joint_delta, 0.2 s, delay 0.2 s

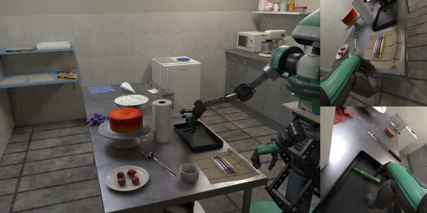R joints 42 20 -32 58 -2 -98 103, 554 -349 855, 0 0 -100, -3 -100 0, 34, tips 15 14 118, 15 82 122, 7 44 68, -9 40 61, -21 40 55. L joints 17 46 -14 101 70 -71 -37, 467 256 938, 1 0 -100, -60 80 0, 30, tips 15 -24 124, 21 -69 125, 4 -69 125, -13 -70 122, -27 -72 109. Torso joints 354. Base. Camera 1200 1125 1594, -28 -90 -34, -95 30 -1

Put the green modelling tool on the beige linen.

R499501502487503518495499t500499500i500498500m500500496r499502497l500501498 L503498498498499499501499t500500500i500500500m500499500r500499500l500500500 B500500500
